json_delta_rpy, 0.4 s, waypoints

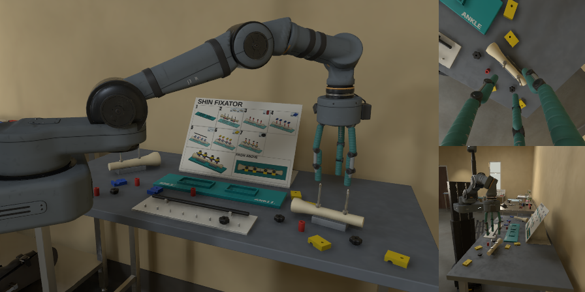R 728 -89 990, 6 -1 -100, 84 53 5, 66. Base. Camera 109 -679 1273, 43 87 -26, 90 -44 2

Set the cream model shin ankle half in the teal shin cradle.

{"arm": {"position": {"x": -0.4, "y": 0.1, "z": -100.4}, "rotation": {"roll": 0.0, "pitch": 0.0, "yaw": -0.9}}}
